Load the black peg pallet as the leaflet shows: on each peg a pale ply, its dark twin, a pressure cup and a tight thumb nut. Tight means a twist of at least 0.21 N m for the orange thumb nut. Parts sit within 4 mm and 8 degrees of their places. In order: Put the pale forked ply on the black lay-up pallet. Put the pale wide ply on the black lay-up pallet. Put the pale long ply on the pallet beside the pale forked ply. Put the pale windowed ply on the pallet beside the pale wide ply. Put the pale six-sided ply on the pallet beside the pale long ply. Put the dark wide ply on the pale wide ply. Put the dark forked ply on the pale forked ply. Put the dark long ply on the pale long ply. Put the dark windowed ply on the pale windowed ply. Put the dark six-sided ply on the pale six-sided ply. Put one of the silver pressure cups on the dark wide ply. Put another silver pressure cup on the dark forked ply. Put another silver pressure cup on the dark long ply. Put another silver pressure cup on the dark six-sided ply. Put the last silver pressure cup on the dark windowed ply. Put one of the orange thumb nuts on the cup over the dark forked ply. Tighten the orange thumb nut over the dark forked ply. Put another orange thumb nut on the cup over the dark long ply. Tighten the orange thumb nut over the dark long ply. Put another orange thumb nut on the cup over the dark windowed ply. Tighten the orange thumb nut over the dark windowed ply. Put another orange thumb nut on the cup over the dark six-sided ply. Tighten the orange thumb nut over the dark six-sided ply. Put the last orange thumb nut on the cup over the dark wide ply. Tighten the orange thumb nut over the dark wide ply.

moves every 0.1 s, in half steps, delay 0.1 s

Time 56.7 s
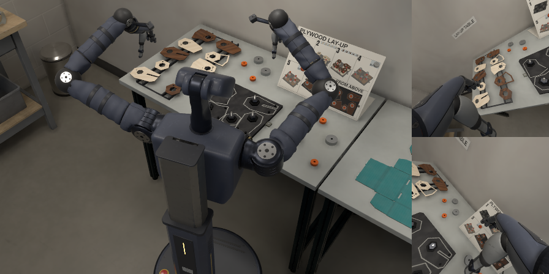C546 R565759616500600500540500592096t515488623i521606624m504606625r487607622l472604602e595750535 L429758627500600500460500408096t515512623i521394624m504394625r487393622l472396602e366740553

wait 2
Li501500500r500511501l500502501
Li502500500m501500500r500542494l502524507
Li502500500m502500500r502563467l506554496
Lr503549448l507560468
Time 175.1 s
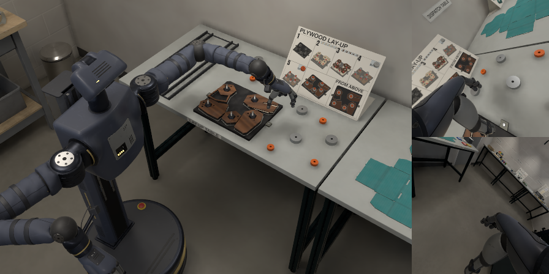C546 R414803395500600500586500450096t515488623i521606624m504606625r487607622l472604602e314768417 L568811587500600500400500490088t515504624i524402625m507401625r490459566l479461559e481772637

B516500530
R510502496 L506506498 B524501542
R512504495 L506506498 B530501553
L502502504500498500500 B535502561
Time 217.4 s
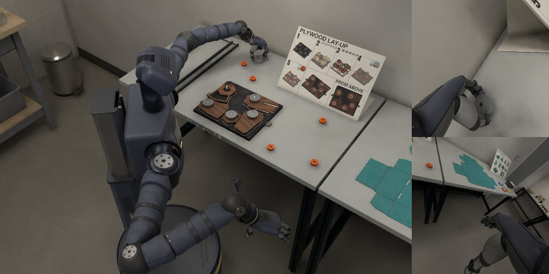C546 R534802425500600500600500507096t515488623i521606624m504606625r487607622l472604602e439768387 L558831707500600500406500466042t515485624i524429625m506428626r490460562l479460556e467774660

L487404481500494500500r500500497l500500498
L470424459500484500500r500500497l500500498
L453450438500474500500
L441472420500468500500r500499498l500499498
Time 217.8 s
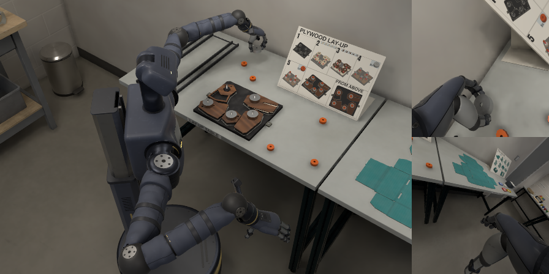C546 R534802425500600500600500507096t515488623i521606624m504606625r487607622l472604602e439768387 L552814698500600500411501455042t516485624i524429625m506428626r490460559l479460553e454771662

L434490407498464502500
L430500399498460502500
L427502395498460502500t500481497r499499499l500499499e442512498
L425502395498460502500e456512494
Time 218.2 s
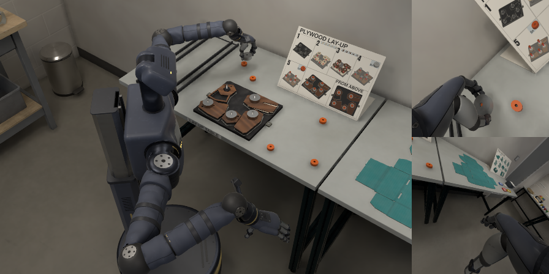C546 R534802425500600500600500507096t515488623i521606624m504606625r487607622l472604602e439768387 L537813677501600501428501431042t516485624i524429625m506428626r490459557l478458551e438773663

L426500397498460502500e472508495
L428502397498460502500r500498499e486504497
L427504395498460502500e502500498
L436516409498464504500e512500499
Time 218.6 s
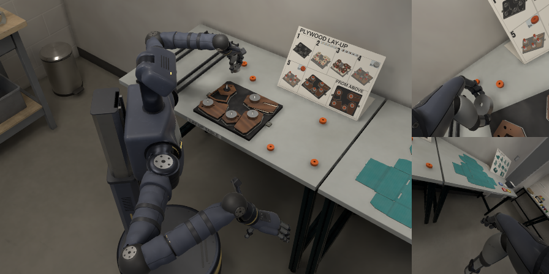C546 R534802425500600500600500507096t515488623i521606624m504606625r487607622l472604602e439768387 L521813654502600501452502412042t515485624i524429625m506428626r490457556l478458551e433774662

L449534428498472504500
L468546455498482504500
L487548483
L498536496
